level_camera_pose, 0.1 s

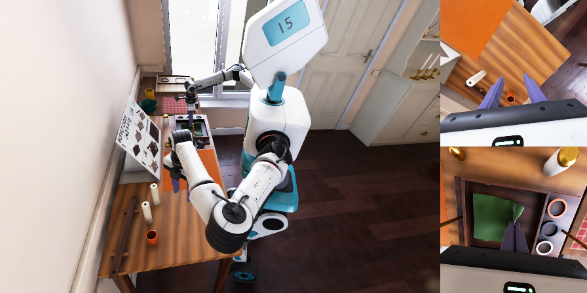R -123 791 1158, 1 100 0, -19 0 98, 3. L -82 658 497, 0 100 0, 84 0 -54, 55. Base. Camera 837, 6 64 77, 100 -9 0
R469698540501600500481500598003 L480665374500600500584500446055 B500500500

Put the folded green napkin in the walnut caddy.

R469700542501600500481500598020
